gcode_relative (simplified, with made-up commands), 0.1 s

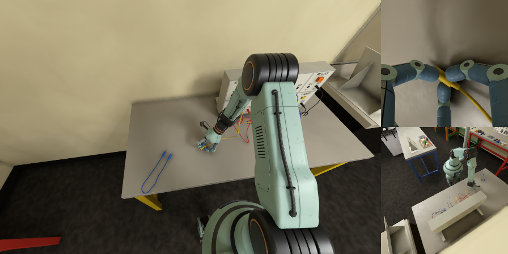R 420 68 5, -13 50 -86, 14 -84 -52, 12, tips 0 -16 132, 11 4 132, -13 7 133. Base. Head -9 54. Camera 40 199 762, 58 -9 -81, -15 -99 0

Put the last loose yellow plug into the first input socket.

G91 G1 X-0.3 Y0.2 Z0.8 A0.0 B0.0 C0.0 S0.0
